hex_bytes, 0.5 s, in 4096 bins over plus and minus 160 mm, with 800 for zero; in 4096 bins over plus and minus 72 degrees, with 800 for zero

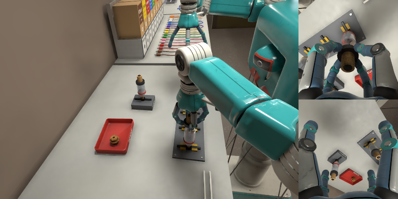R 129 308 726, 0 100 0, -16 0 -99, 126, tips 0 -73 123, 72 0 123, 0 72 123, -72 0 123. L 86 419 396, 0 100 0, 5 0 -100, 33, tips 0 23 123, 23 0 123, 0 -23 123, -22 0 123. Base. Camera 564, -6 63 78, 99 10 0

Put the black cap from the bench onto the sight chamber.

800800800800800800000800800800800800800800800800800800800805816835800800800DB8800800800800800800800800800800800800800800800
